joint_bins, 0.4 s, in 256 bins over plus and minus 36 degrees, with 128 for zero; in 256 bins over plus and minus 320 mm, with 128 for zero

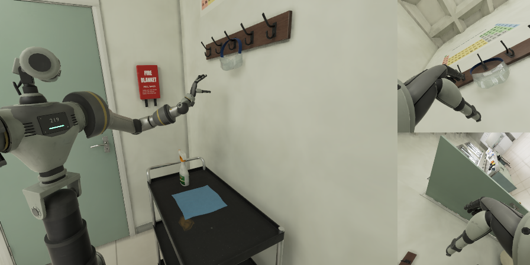R joints 66 85 25 130 -82 86 -44, 243 -291 1680, 64 76 8, 77 -63 -11, 81, tips 13 -10 103, 18 89 104, 3 89 105, -11 90 102, -24 88 86. L joints -18 64 40 97 -76 -36 135, 435 678 1486, 80 58 18, 24 -2 -97, 81, tips 13 8 104, 17 -86 105, 3 -87 105, -10 -87 102, -23 -86 87. Torso joints 407. Camera 775 -414 1500, -34 91 -26, 94 34 -5

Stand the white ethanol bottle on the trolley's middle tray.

128 130 127 127 129 126 128 255 128 128 128 128 128 128 128 128 128 128 128 128 128 128 128 97 98 166 129 153 170 147 255 128 128 128 128 128 128 128 128 128 128 128 128 128 129 128 127
